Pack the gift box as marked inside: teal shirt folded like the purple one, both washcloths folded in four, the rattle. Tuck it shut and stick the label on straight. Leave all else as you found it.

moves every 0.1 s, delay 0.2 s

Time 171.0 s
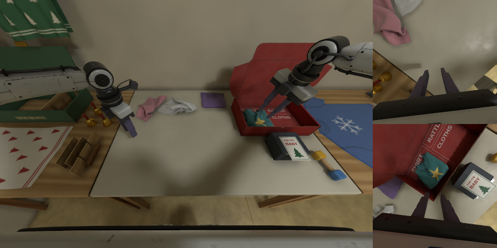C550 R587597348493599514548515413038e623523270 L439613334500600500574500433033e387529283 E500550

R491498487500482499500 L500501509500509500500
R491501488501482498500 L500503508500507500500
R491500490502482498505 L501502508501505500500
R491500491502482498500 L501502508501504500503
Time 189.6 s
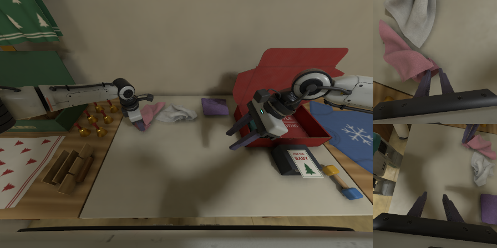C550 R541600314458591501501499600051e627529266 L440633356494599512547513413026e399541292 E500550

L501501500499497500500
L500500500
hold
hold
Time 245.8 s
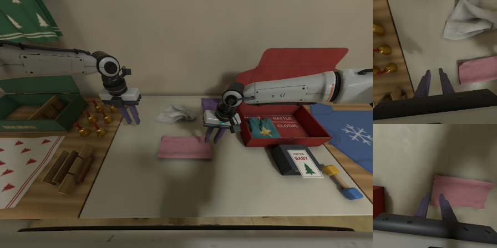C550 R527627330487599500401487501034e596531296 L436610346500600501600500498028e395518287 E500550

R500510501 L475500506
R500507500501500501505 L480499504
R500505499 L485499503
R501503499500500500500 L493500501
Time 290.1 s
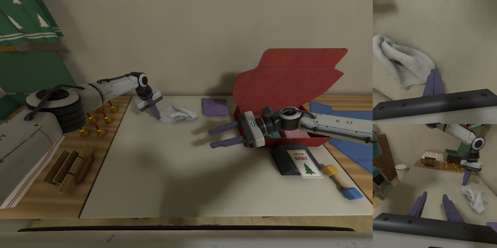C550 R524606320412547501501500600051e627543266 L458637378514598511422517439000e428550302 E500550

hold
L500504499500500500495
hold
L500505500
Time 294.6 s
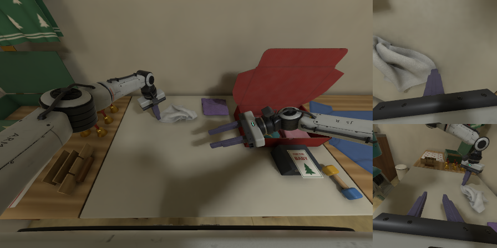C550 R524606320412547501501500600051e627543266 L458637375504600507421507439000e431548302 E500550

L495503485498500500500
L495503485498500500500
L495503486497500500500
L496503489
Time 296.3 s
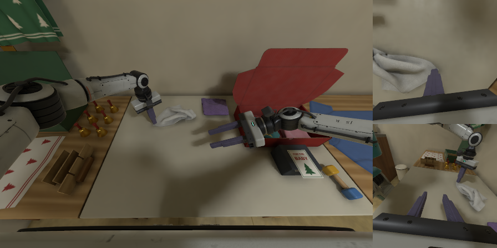C550 R524606320412547501501500600051e627543266 L455633365504600503421505439000e417543300 E500550

hold
hold
hold
hold
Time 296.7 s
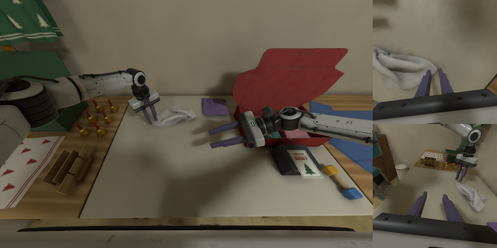C550 R524606320412547501501500600051e627543266 L454631365506600503421506439024e416543300 E500550

L503504501500500501500
L506507502
L506509503500500502500
L505508503
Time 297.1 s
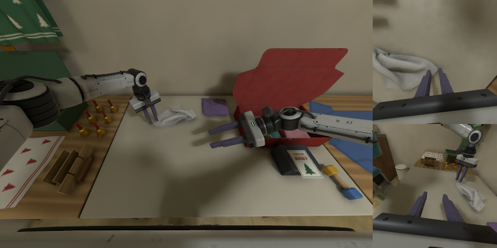C550 R524606320412547501501500600051e627543266 L455632365505600503421506439024e418544300 E500550

L503505501
hold
hold
hold
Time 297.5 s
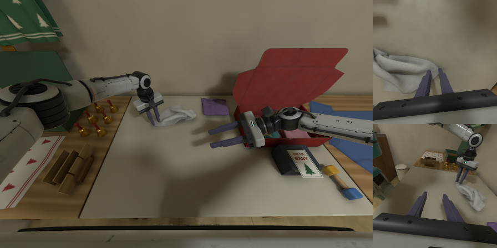C550 R524606320412547501501500600051e627543266 L456635366503600503421505439024e421545301 E500550

hold
L500501500
L500502500
L500504500499500500500
L500505501
L500505501
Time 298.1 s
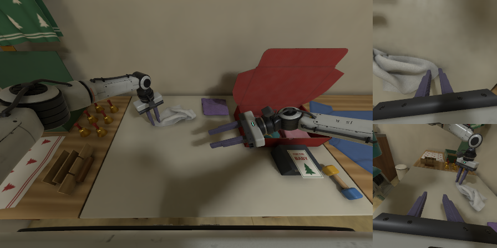C550 R524606320412547501501500600051e627543266 L456636366503600503421504439024e421546301 E500550

L500503500
L500503500
L500505500
L500500500
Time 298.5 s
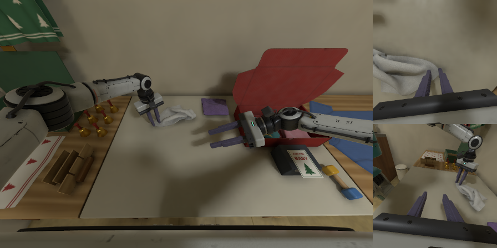C550 R524606320412547501501500600051e627543266 L456637366503600502421504439024e422547301 E500550

hold
hold
hold
hold
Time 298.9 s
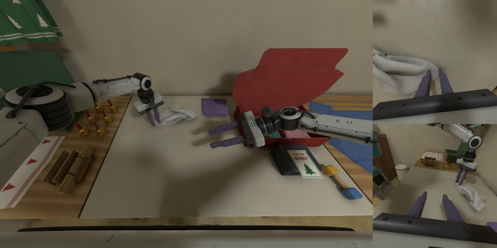C550 R524606320412547501501500600051e627543266 L456637366503600502421504439024e422547301 E500550

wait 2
L500502500
L500503500
hold
L500503500
L500504500
L500504500500501501496
hold
L500504500500500500496
hold
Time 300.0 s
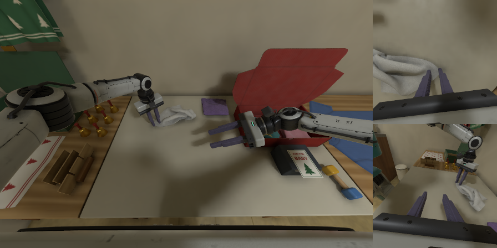C550 R524606320412547501501500600051e627543266 L456637367503600503421504439024e423547301 E500550

L500504499
hold
L500504499499500500495
hold
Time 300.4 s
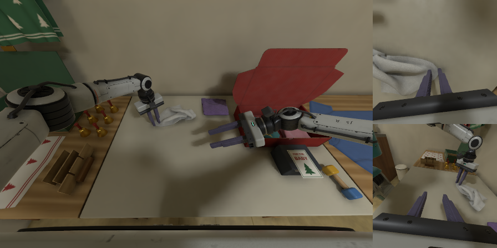C550 R524606320412547501501500600051e627543266 L456637367503600503421504439020e422547301 E500550

L500505499500500500496
hold
L499504499500500500497
hold
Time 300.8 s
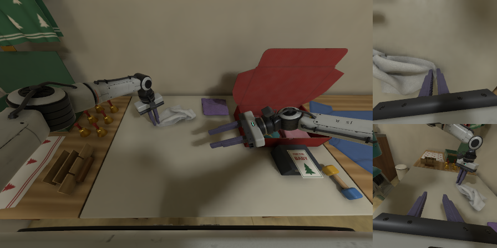C550 R524606320412547501501500600051e627543266 L457637367503600503421504439012e422547301 E500550

L499505499499500501497
hold
hold
L499504499
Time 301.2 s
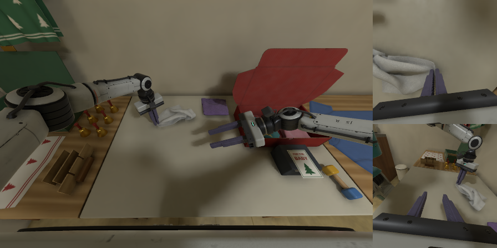C550 R524606320412547501501500600051e627543266 L457637367503600503421504439005e423547301 E500550

hold
L499505499500500500490
hold
hold
L499504499
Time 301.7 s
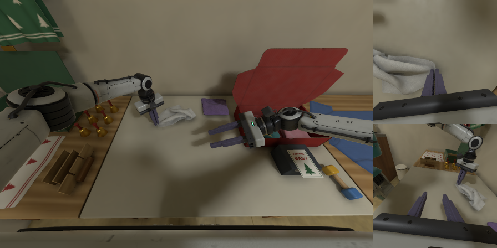C550 R524606320412547501501500600051e627543266 L457637367503600503421504439004e422547301 E500550

hold
L499505499
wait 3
L500496499499500500500
L499490498499500499500
L500482498499499498500
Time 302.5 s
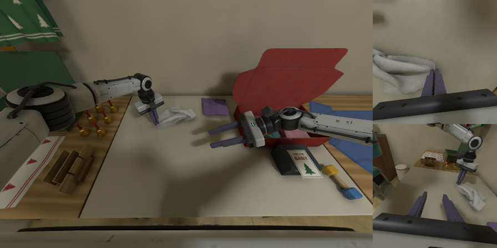C550 R524606320412547501501500600051e627543266 L457637367503600503421504439004e422547301 E500550

L500474498499499498500
L501472498498499498500
L502473497498498497500
L502473496498498497500
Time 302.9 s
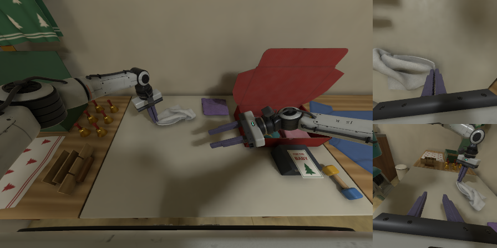C550 R524606320412547501501500600051e627543266 L457628366505600502422505438004e418542301 E500550

Re500499500 L501472495498499498500e493484499
L502473493498499498500e494484500
L504474493497498498500
L505474491497498498500
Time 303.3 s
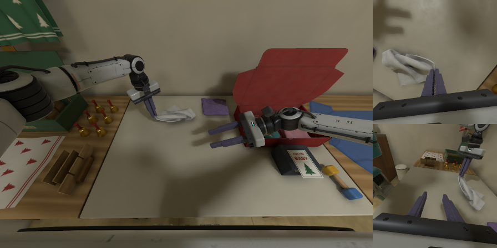C550 R524606320412547501501500600051e627543266 L457616364509600499423507436004e415536300 E500550

L505473490497498499500
L506473489497498499500
L506474488497498498500
L506475487497498498500
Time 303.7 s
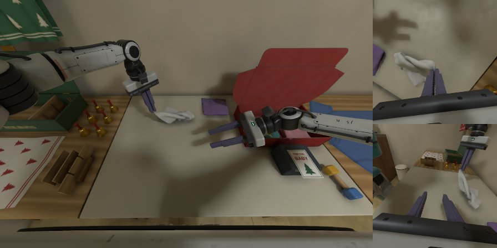C550 R524606320412547501501500600051e627543266 L460604360512599496425506434004e413530299 E500550

L505475488497498498500e496486497
L506476487497498498500
L507476486497498498500
L507475486497498498500
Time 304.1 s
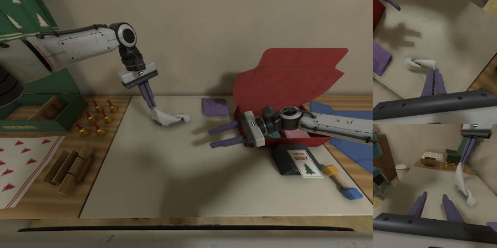C550 R524606320412547501501500600051e627543266 L462593354515599492428505431004e410525297 E500550

L506475486496497499500
L507476485496497499500
L507476484496498498500
L506476483496498498500e496490496
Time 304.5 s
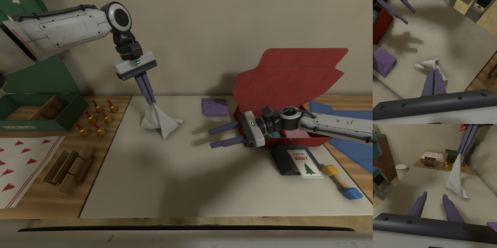C550 R524606320412547501501500600051e627543266 L465582348517598489430504428004e409521296 E500550

L506477483496498498500e497488496
L507479482496498498500
L508480481496498498500
L507480480496498499500
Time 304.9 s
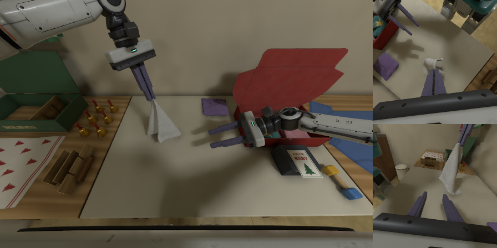C550 R524606320412547501501500600051e627543266 L468572341520597484433502426004e407517294 E500550

L506481479496498499500
L506485478496498498500
L505488477497499497500
L504489477497500496500e489497493
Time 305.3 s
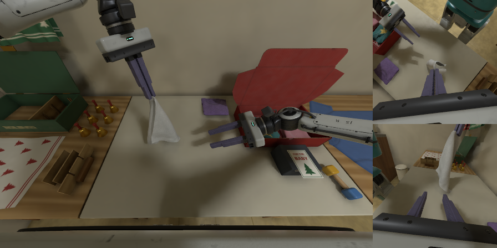C550 R524606320412547501501500600051e627543266 L471563332523595480435499424004e404514292 E500550

L503491478497500497500e489496492
L503494482497500498500
L502496487
L501498493499500499500
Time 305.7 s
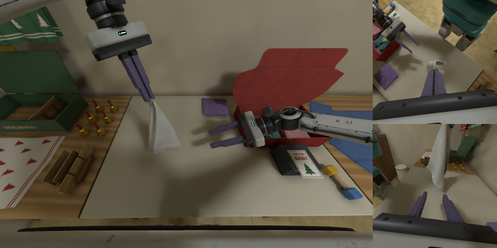C550 R524606320412547501501500600051e627543266 L473559322527593476435500424004e400513289 E500550

hold
hold
L500500500
hold
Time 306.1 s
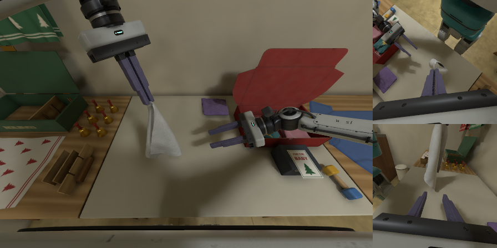C550 R524606320412547501501500600051e627543266 L473558319528593475435500424004e399513289 E500550

hold
hold
hold
hold
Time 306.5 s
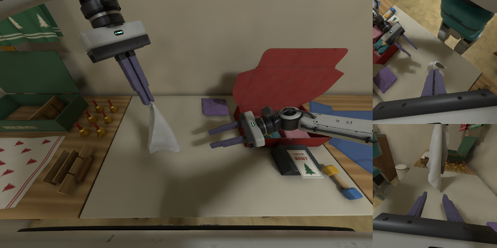C550 R524606320412547501501500600051e627543266 L473558319528593475435500424004e399513289 E500550

hold
hold
hold
hold
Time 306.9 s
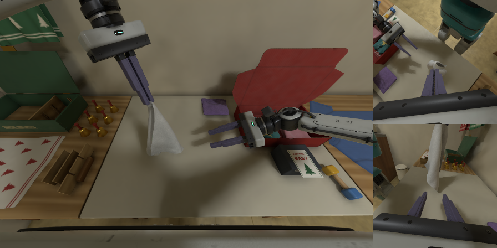C550 R524606320412547501501500600051e627543266 L473558319528593475435500424004e399513289 E500550

hold
hold
hold
hold
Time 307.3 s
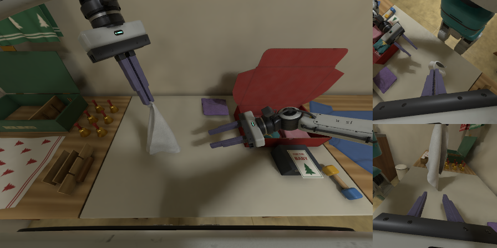C550 R524606320412547501501500600051e627543266 L473558319528593475435500424004e399513289 E500550

hold
hold
hold
hold
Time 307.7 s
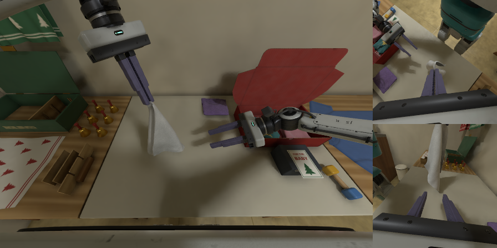C550 R524606320412547501501500600051e627543266 L473558319528593475435500424004e399513289 E500550

hold
hold
hold
hold
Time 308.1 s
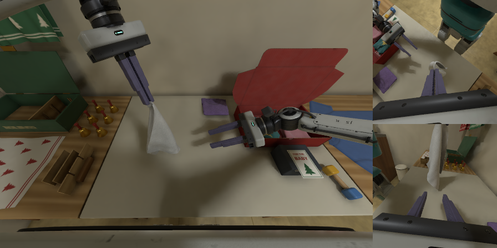C550 R524606320412547501501500600051e627543266 L473558319528593475435500424004e399513289 E500550

hold
hold
hold
hold
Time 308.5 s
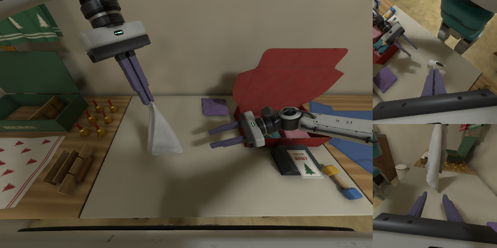C550 R524606320412547501501500600051e627543266 L473558319528593475435500424004e399513289 E500550

hold
hold
hold
hold
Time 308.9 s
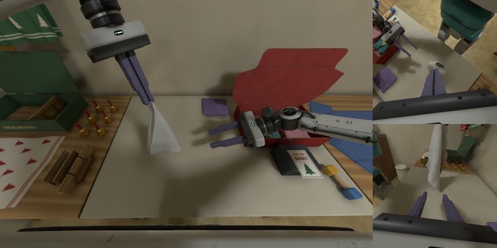C550 R524606320412547501501500600051e627543266 L473558319528593475435500424004e399513289 E500550

hold
hold
hold
hold
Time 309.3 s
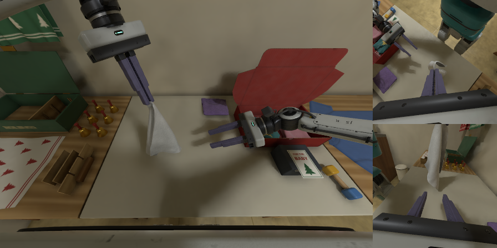C550 R524606320412547501501500600051e627543266 L473558319528593475435500424004e399513289 E500550

hold
hold
hold
hold
